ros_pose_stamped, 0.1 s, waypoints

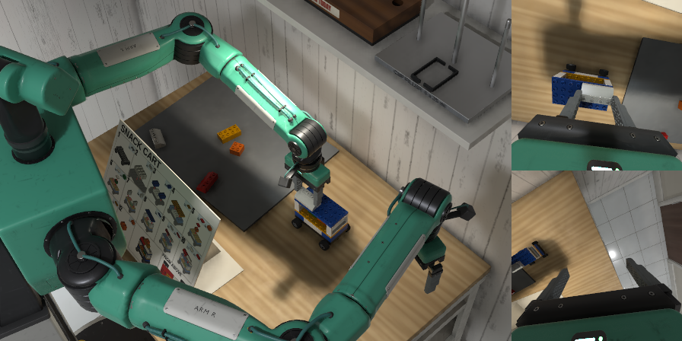R 654 -413 321, 0 0 -100, 0 -100 0, 110. L 614 -33 137, 1 0 -100, -31 95 0, 56. Base. Camera 116 -1002 1580, 22 59 -78, 90 -42 -6
right_pose: {position: {x: 0.6543, y: -0.4130, z: 0.3207}, orientation: {x: -1.000, y: 0.000, z: 0.001, w: 0.000}}
right_gripper: {position: 0.1100}
left_pose: {position: {x: 0.6140, y: -0.0333, z: 0.1373}, orientation: {x: -0.156, y: 0.988, z: 0.000, w: 0.003}}
left_gripper: {position: 0.0564}
base: {forward: 0.0000, left: 0.0000, turn_left: 0.000}

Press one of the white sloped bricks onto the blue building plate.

right_pose: {position: {x: 0.6547, y: -0.4129, z: 0.3205}, orientation: {x: -1.000, y: 0.000, z: 0.000, w: 0.000}}
left_pose: {position: {x: 0.6145, y: -0.0335, z: 0.1313}, orientation: {x: -0.153, y: 0.988, z: -0.001, w: 0.001}}
left_gripper: {position: 0.0534}
base: {forward: 0.0007, left: 0.0005, turn_left: -0.001}
